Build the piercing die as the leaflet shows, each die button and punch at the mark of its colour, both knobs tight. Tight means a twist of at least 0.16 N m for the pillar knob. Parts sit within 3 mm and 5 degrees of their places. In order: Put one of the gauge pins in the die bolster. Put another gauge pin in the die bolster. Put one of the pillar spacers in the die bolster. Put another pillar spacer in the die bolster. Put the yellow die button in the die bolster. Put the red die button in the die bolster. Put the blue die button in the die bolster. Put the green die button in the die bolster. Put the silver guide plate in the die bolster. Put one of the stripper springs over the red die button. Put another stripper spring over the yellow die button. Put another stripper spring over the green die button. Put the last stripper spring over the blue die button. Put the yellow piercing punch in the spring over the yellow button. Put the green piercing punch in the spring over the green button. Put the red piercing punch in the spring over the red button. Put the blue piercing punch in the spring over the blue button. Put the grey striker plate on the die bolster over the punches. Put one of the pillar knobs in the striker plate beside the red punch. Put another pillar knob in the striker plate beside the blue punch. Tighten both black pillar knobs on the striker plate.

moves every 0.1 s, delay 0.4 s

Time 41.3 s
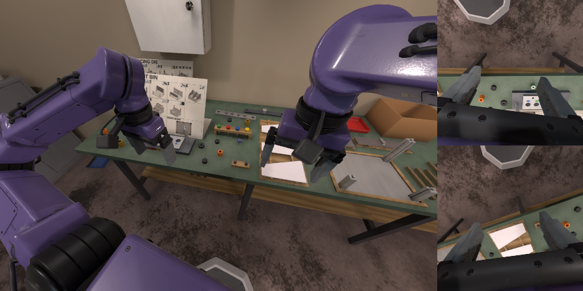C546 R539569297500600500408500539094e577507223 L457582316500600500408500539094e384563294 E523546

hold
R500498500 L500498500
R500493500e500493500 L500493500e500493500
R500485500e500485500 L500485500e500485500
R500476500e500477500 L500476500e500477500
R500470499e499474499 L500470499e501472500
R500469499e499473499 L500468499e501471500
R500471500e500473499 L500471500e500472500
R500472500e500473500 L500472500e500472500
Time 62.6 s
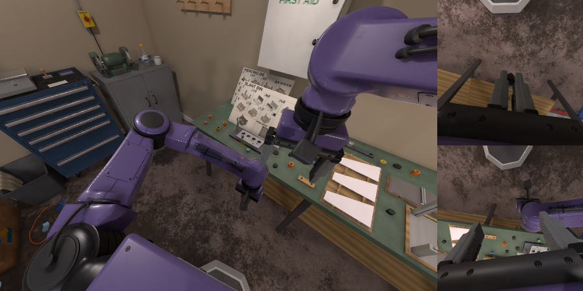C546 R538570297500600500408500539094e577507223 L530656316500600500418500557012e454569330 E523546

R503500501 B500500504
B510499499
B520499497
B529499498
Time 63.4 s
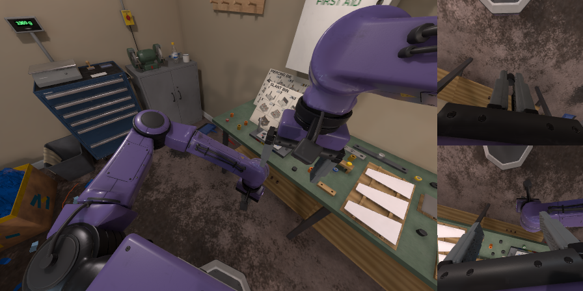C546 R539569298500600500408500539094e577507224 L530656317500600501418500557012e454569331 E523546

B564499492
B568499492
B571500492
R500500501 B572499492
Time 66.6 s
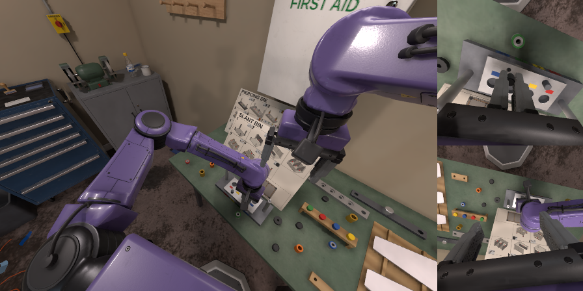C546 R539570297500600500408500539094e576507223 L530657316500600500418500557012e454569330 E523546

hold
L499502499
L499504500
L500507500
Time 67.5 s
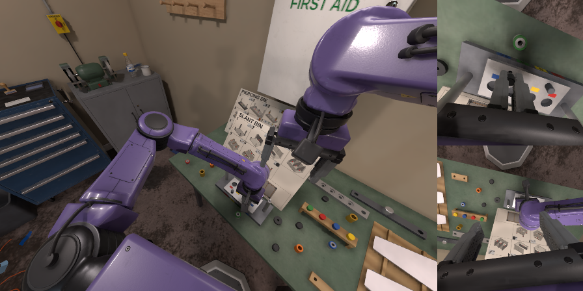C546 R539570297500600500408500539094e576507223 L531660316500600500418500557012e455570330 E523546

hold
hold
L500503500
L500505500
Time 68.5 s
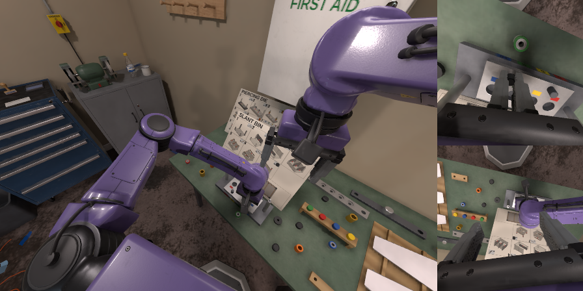C546 R539570297500600500408500539094e577507223 L531662316500600500418500557012e456571330 E523546

L500504500e500504500
L500502500e500503500
L500500500e499502500
L500498500e499499500
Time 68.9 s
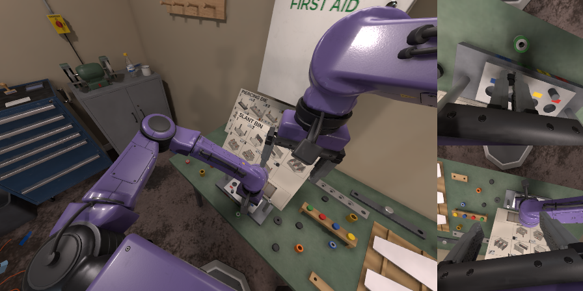C546 R539570297500600500408500539094e577507223 L531663316500600500418500557012e456572330 E523546

Le499499500
hold
hold
hold
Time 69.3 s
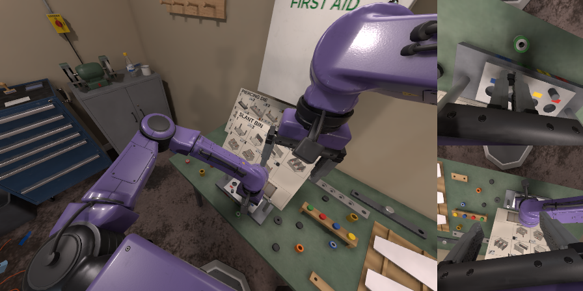C546 R539569297500600500408500539094e577507223 L531663316500600501418500557012e456571330 E523546

L500498500500500500515
L500498500500500500510
hold
hold
R501501500 L499499500
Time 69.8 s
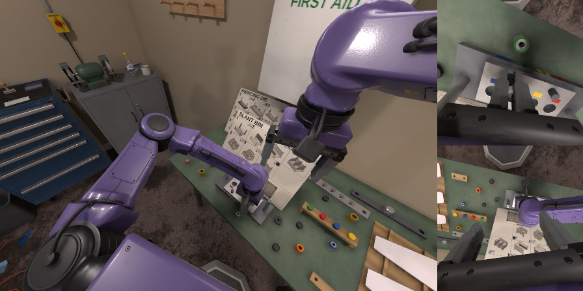C546 R538568297500600500408500539094e576507222 L531662316500600500418500557012e456571330 E523546

R506505500501500500500e510503502 L499495500
R514511501502500499495e522507503 L500489500
R527522501503500498500e539514505 L500480500
R539532502504500498489e552522506 L498473502501500500503
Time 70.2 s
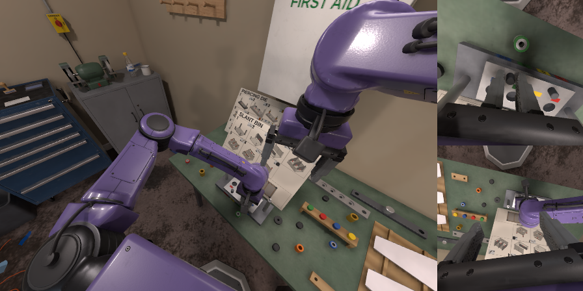C546 R539569297500600500408500539094e576507223 L531662316500600500418500557022e456571330 E523546

R548540502505501498500e562531505 L490473510503500498500
R552543503507501497488e563538503 L479479518505500497514
R553544504507501497500e555538497 L466490529507500495500
R552544505507501496488e544534491 L456498536509500494509
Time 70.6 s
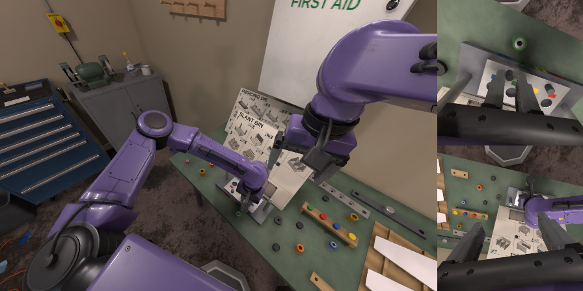C546 R544573298502600502408501539078e583509223 L531657316500600500418500558022e455569330 E523546

R552544504507501496500e536530487 L450503541511500493500
R552544504507500496494e532530485 L448504542512500492500
R553543503507500497500e530531484 L449505543512500492500
R553543503506500497500e527533484 L450507543511500492500
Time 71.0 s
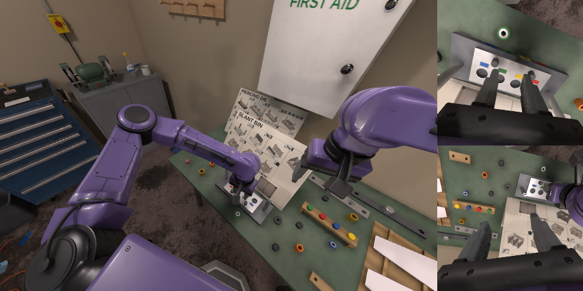C546 R562588299504599509408500540054e603520225 L522651323504600507418500558047e445564330 E523546

R554543503506501496500e525533483 L450507544511500493500
R553544503506501496500e523535483 L448507544511500493504
R553544503507501496500e522537482 L449506543512500493500
R553544503507501496500e519537481 L452506539511500493497
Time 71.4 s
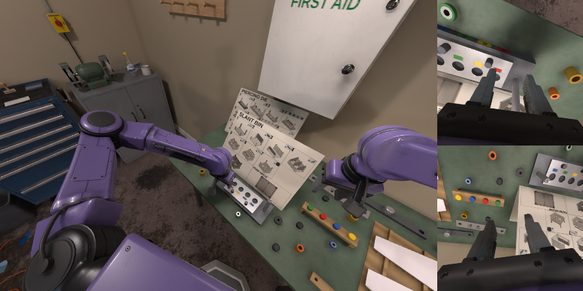C546 R580603300507598517408500540048e616531220 L506652337514597520418500558047e423567326 E523546

R554544503507501496500e516537482 L462504531509500494500
R555545504507501496500 L473503522506500496500
R556544504507500497500 L485502513
R556544504507500497500
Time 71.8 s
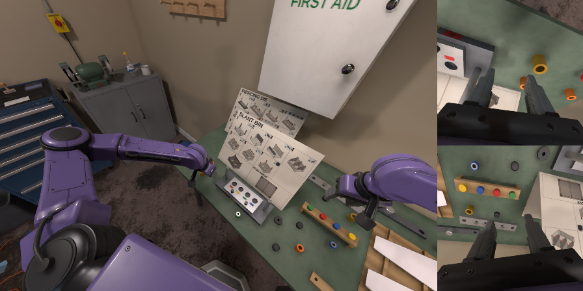C546 R598618301511596524409500541048e624544214 L488655352523592532418500558051e402572316 E523546

R556544503506501497500
R555544502506501496500
R553542502507501496500
R550540502507500496500
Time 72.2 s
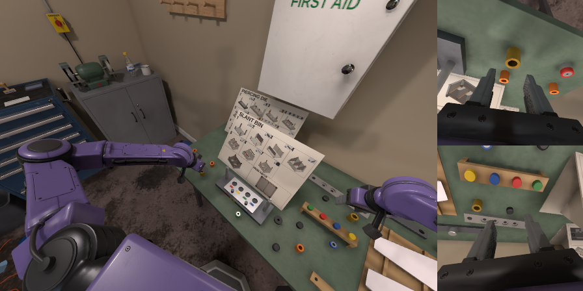C546 R616633303514594532409500541048e629556209 L479656360527588538419500558048e393575308 E523546

R541531502
R530522502504500498500
R517511501
hold
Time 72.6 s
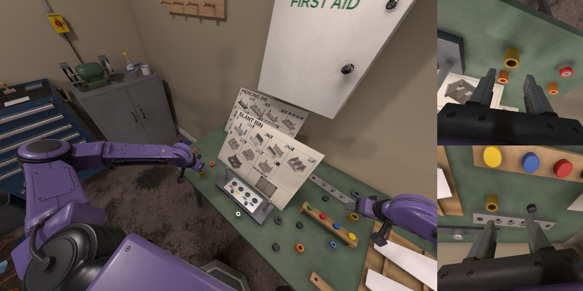C546 R634648304518591539409500542048e631563206 L479656360527588538418500558048e393575308 E523546

hold
R501500500
hold
hold
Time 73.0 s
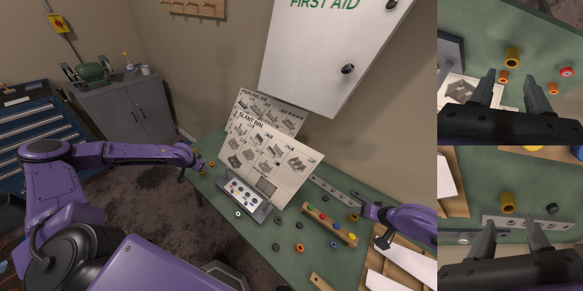C546 R643655304519589542409500542048e631566208 L479656360527588538418500558048e392575308 E523546

R499505500
R498511500
R498519500
R498524500e501506512
R498522500
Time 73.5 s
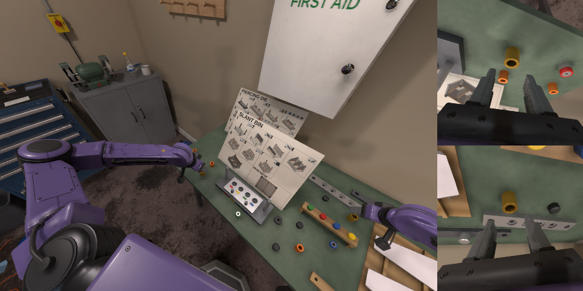C546 R644656304520588543409500542048e631566208 L479656360527588538418500558048e393575308 E523546

R499516500
R500508500
hold
hold
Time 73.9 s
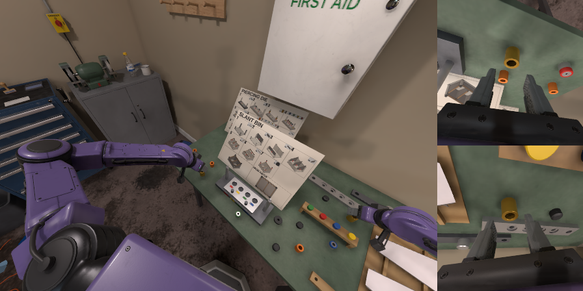C546 R643661305520588542409500542048e631567211 L479656360527588538418500558048e393575308 E523546

hold
R500500500500500500460
R500500500500500500460
R500500500500500500470
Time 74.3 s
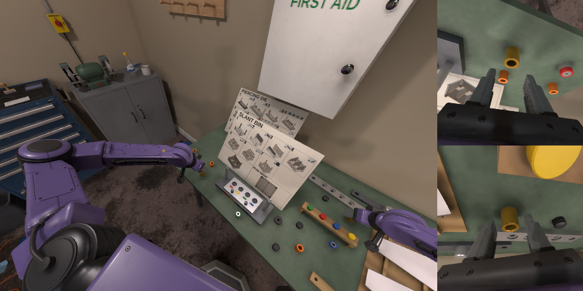C546 R643665305520588543409500542048e631568213 L479656360527588538418500558048e393575308 E523546

hold
hold
R500495500
R500490500
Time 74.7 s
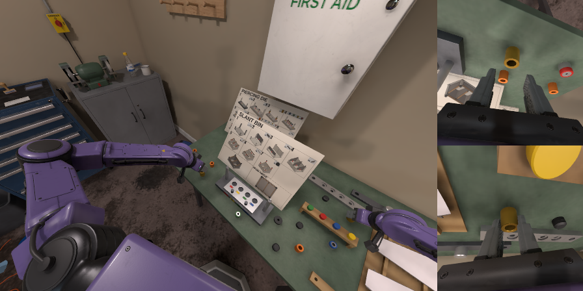C546 R643665305520588543409500542026e631568213 L479656360527588538418500558048e393575308 E523546

R499482500
R499477499
R500476499
R500481500
R500488500
hold
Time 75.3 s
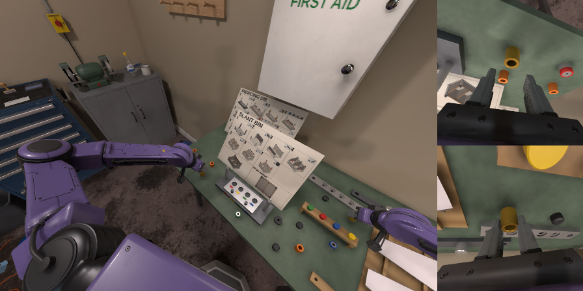C546 R643662304520588543409500542026e631567211 L479656360527588538418500558048e393575308 E523546

hold
hold
R493498501
R484495502
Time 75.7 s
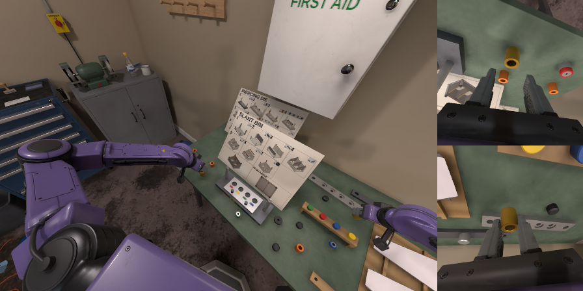C546 R643656304520588543409500542026e631567208 L479656360527588538418500558048e393575308 E523546

R468490503
R454486504
R443483504
R438483505e498487515
R438482506e496485523
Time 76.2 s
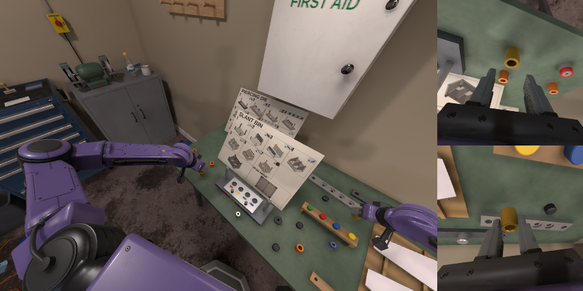C546 R641655305520588542409500542026e631566207 L479656360527588538418500558048e393575308 E523546

R438483506e495483527
R438483506500500500500e492480533
R437483505e490478535
R437482505
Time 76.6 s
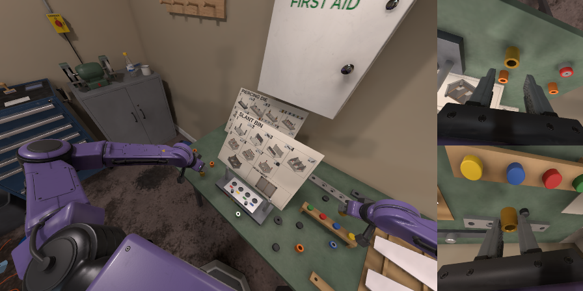C546 R624650306520588543409500542026e631563210 L479656360527588538418500558048e393575308 E523546

R437481505
R437481505
R436481505e473475544
R436482505e469476544
